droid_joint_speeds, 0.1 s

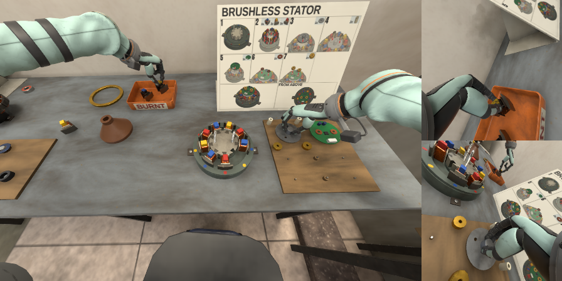R joints 63 86 -43 122 106 -62 20, 496 -222 877, 0 0 -100, 65 76 0, 13, tips 12 26 105, 19 51 105, 6 52 105. L joints 109 70 -92 85 114 -52 22, 665 223 918, 0 0 -100, -87 50 0, 1, tips 13 -29 104, 13 -49 105, 5 -37 53. Torso joints 138. Base. Head 3 41. Camera 215 5 1231, 54 4 -84, 6 -100 -2

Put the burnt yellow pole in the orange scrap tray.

[0.00, 0.00, 0.00, 0.00, 0.00, 0.00, 0.00, 1.00, 0.000, 0.000, 0.000, 0.000, 0.000, 0.000, 0.000, 0.000, 0.000, -0.13, -0.03, -0.02, 0.04, -0.17, 0.16, 0.02, 1.00, 0.000, 0.000, 0.000, 0.000, 0.000, 0.000, 0.000, 0.000, 0.000, 0.000, 0.000, 0.000, 0.00, 0.00, 0.00]
